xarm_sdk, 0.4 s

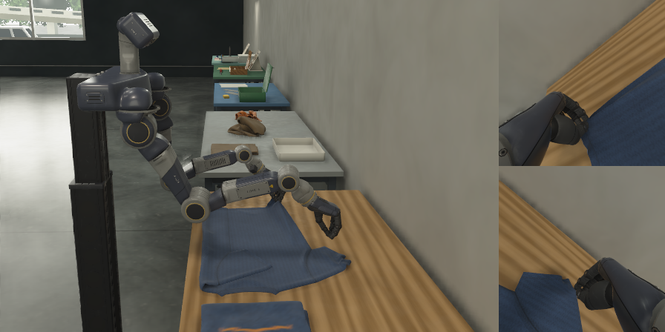R 666 -216 911, 12 0 -99, 99 4 12, 0, tips 15 46 122, 22 54 126, 4 51 125, -12 51 122, -28 53 109. L 558 270 852, 12 1 -99, -99 -3 -12, 0, tips 18 -46 122, 22 -60 126, 4 -56 125, -12 -51 121, -28 -53 109. Base. Camera 305 -1713 1572, 7 96 -28, 100 -7 1
right.set_servo_cartesian([666.0, -215.6, 911.1, 173.1, 0.0, 92.3])
right.set_gripper_position(0)
right.move_thumb(14.8, 46.2, 122.3)
right.move_index(22.1, 54.3, 126.3)
right.move_middle(3.8, 50.7, 125.5)
right.move_ring(-12.3, 50.5, 121.9)
right.move_little(-28.0, 53.0, 109.4)
left.set_servo_cartesian([558.0, 270.3, 852.1, -172.9, 0.1, -88.0])
left.set_gripper_position(0)
left.move_thumb(17.6, -46.5, 121.5)
left.move_index(22.2, -60.0, 126.3)
left.move_middle(4.3, -56.1, 125.0)
left.move_ring(-12.2, -51.4, 121.3)
left.move_little(-27.7, -53.2, 109.2)
base.move(0.0, 0.0, 0.0)

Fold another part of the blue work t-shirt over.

right.set_servo_cartesian([673.5, -213.6, 894.7, 175.1, 0.1, 92.3])
right.set_gripper_position(148)
right.move_thumb(14.2, 30.1, 124.0)
right.move_index(21.7, 62.6, 126.3)
right.move_middle(3.8, 61.7, 125.1)
right.move_ring(-12.3, 60.6, 121.8)
right.move_little(-28.0, 61.8, 109.3)
left.set_servo_cartesian([557.9, 270.3, 852.2, -172.9, 0.1, -88.0])
left.move_thumb(18.1, -66.5, 111.3)
left.move_index(19.6, -42.1, 119.0)
left.move_middle(4.8, -48.6, 121.1)
left.move_ring(-12.2, -51.3, 121.3)
left.move_little(-27.6, -53.2, 109.2)
base.move(0.1, 0.0, 0.0)
